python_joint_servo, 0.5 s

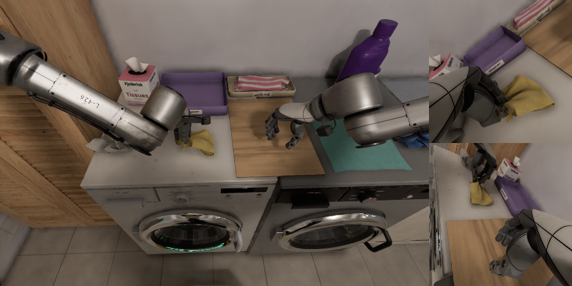R joints 100 76 -125 131 36 -22 64, 545 -195 93, 0 0 -100, 70 71 0, 39, tips 14 23 134, 25 79 135, 6 78 136, -11 79 131. L joints 97 49 -115 128 40 -65 121, 579 92 60, -4 0 -100, -100 -4 4, 1, tips 18 -44 133, 24 -61 135, 6 -61 135, -11 -56 132. Torso joints 705. Base. Head 0 49. Camera 134 -1 551, 66 0 -75, 0 -100 0
right.servo_j([1.742, 1.318, -2.188, 2.295, 0.632, -0.382, 1.117])
right.gripper.move(0.039)
right.move_thumb(0.014, 0.023, 0.134)
right.move_index(0.025, 0.079, 0.135)
right.move_middle(0.006, 0.078, 0.136)
right.move_ring(-0.011, 0.079, 0.131)
left.servo_j([1.687, 0.859, -2.010, 2.237, 0.698, -1.139, 2.105])
left.gripper.move(0.001)
left.move_thumb(0.018, -0.044, 0.133)
left.move_index(0.024, -0.061, 0.135)
left.move_middle(0.006, -0.061, 0.135)
left.move_ring(-0.011, -0.056, 0.132)
torso.move(0.705)
base.move(0.000, 0.000, 0.000)
head.move(0.000, 0.851)

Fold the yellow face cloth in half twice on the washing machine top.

right.servo_j([1.752, 1.320, -2.192, 2.297, 0.640, -0.381, 1.113])
left.servo_j([1.782, 0.827, -1.982, 2.176, 0.935, -1.037, 1.968])
left.gripper.move(0.000)
left.move_thumb(0.019, -0.059, 0.127)
left.move_index(0.023, -0.051, 0.131)
left.move_middle(0.006, -0.056, 0.132)
torso.move(0.703)
